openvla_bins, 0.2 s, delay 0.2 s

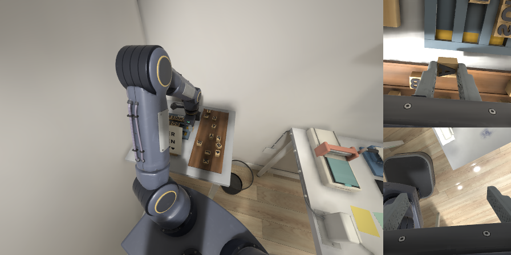R 530 200 159, 0 62 79, 81 46 -36, 110. L 0 -3 770, 1 62 78, 24 -76 60, 27. Base. Head 36 52. Camera 1483, 0 -62 -79

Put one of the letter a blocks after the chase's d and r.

128 128 128 128 128 128 255 110 118 140 129 128 130 52 128 128 128 128 128
